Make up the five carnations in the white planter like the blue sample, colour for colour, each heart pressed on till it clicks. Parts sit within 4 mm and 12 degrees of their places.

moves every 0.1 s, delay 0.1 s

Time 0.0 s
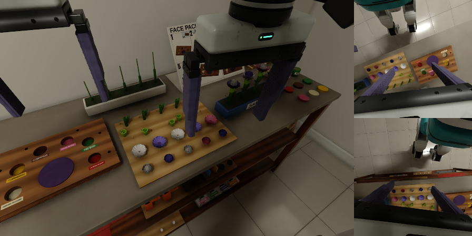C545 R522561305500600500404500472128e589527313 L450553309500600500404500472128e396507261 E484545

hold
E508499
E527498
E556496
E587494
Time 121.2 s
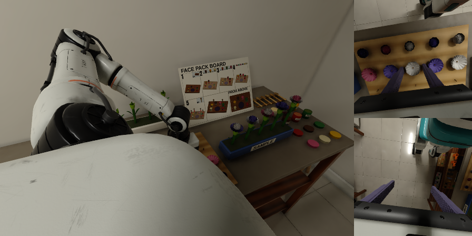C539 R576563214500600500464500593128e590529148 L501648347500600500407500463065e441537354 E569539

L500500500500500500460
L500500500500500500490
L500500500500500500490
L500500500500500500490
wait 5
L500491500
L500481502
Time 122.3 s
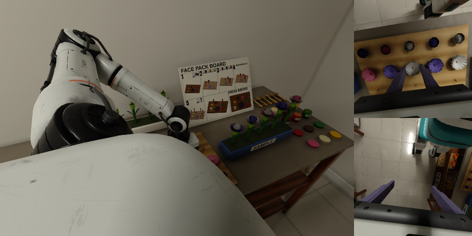C539 R576563213500600500464500593128e590529148 L501648347500600500407500463049e440536354 E569539

L498474510
L495470521
L492469533
L491470541e486492490
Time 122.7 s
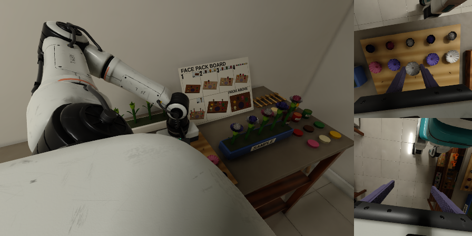C539 R576563214500600500464500593128e590529148 L500637352500600500407500463049e436531351 E569539

L491471544e488497492
L491472544
L491471543
L491470542
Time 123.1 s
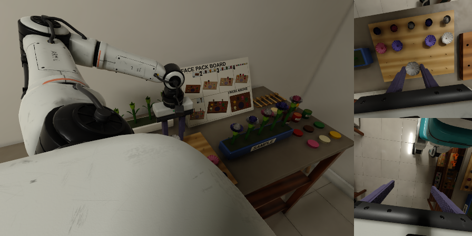C539 R576563214500600500464500593128e590529148 L496624370500600500407500463049e430529347 E569539

L490471542
L489471542
L489470543500501500500
L490470545
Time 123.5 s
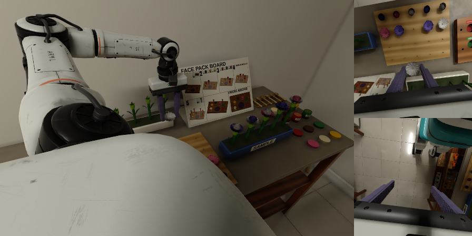C539 R576563214500600500464500593128e590529148 L491609392501600499407500463049e432530349 E569539

L490471544501500501500
L490471544
L489473546
L489478546
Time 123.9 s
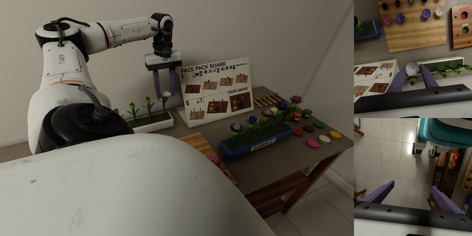C539 R576563214500600500464500593128e590529148 L487597409501600499407500463049e438533353 E569539

L492493537
L495507525
L498513514
L500513506
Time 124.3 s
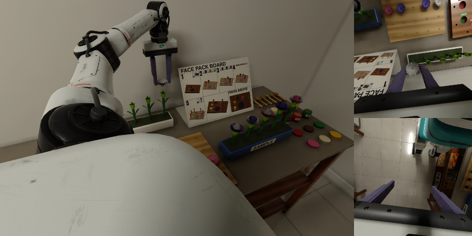C539 R576563213500600500464500593128e590529148 L484594425501600499407500463049e453542359 E569539

L500509502
hold
hold
hold
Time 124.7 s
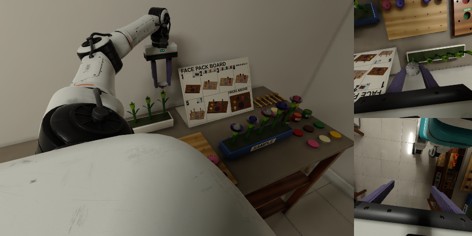C539 R576563214500600500464500593128e590529148 L484597426500600500407500463049e452542359 E569539

L501502500500501500500
L501504501
L501505501
L501506500
L500507500
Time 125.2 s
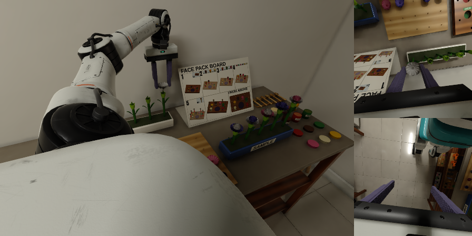C539 R576563214500600500464500593128e590529148 L484598426500600500407500464049e453542359 E569539

L499507500
L499505500
L500502500
hold
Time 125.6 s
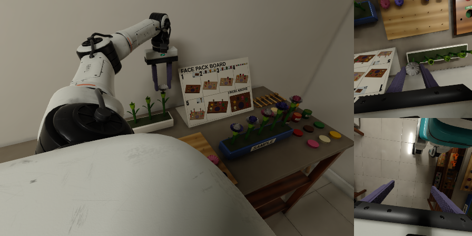C539 R576563214500600500464500593128e590529148 L484601426500600500407500464049e452542359 E569539

hold
L500503500
L501506500
L500507500
L500507499500500500514
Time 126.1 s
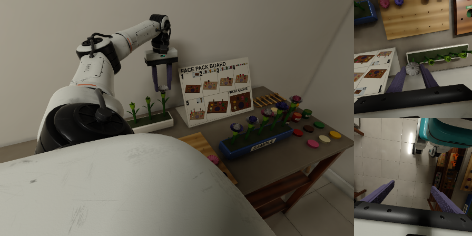C539 R576563214500600500464500593128e590529148 L484603426500600500407500464049e452542359 E569539

L500504499500500500511
L500501500
hold
hold
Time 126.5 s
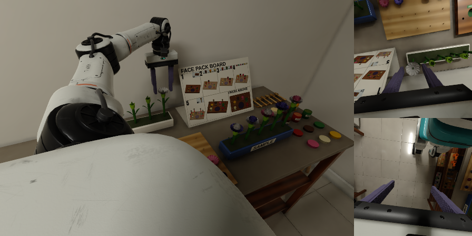C539 R576563214500600500464500593128e590529148 L484604426500600500407500464063e451542358 E569539

hold
hold
hold
L501488499
L504477495
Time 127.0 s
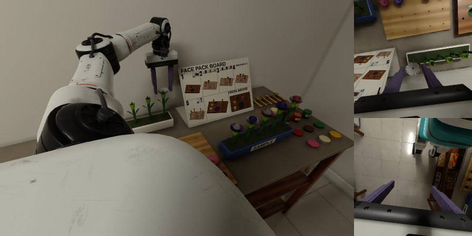C539 R576563213500600500464500593128e590529148 L484604426500600500407500464060e451542358 E569539

L512480480
L519489464500499500500
L522500454e473484489
L523509451499500499504e477489489
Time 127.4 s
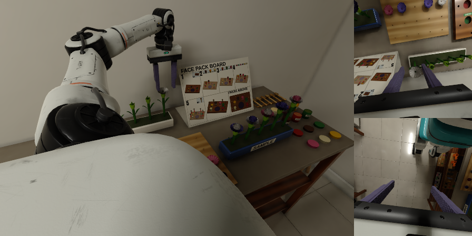C539 R576563214500600500464500593128e590529148 L490596415499600501407500464060e443536355 E569539

L523518453
L522525455
L521528457499499500500
L520527458
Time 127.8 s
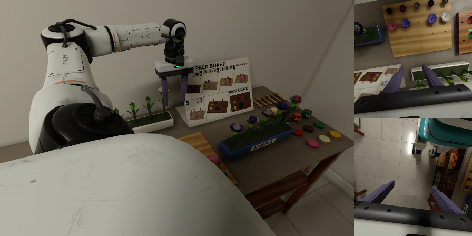C539 R576563214500600500464500593128e590529148 L500605394500600501407500464064e438533352 E569539

L520527458
L520528457
L519528457
L519527458499500499500
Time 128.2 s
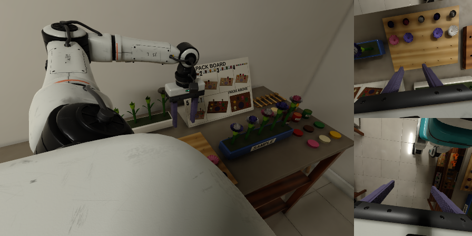C539 R576563214500600500464500593128e590529148 L509617376500600501407500463064e440534354 E569539

L520527459
L520527462
L516528469
L511528478
